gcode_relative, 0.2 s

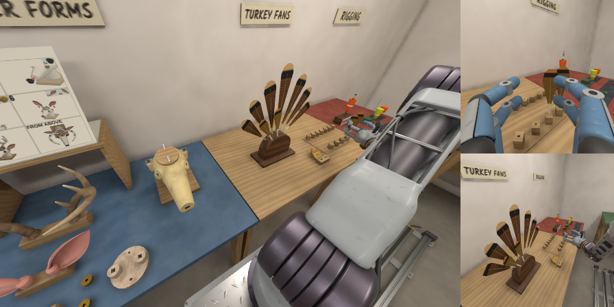R 549 -772 180, 79 -61 0, -61 -79 1, 54, tips 19 -35 146, 18 35 147, -18 35 146, -18 -34 147. Base. Camera 276 147 590, 65 -38 -65, -51 -86 0

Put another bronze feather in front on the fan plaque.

G91 G1 X3.3 Y-34.2 Z-7.6 A0.2 B-0.2 C-1.6 S54.6
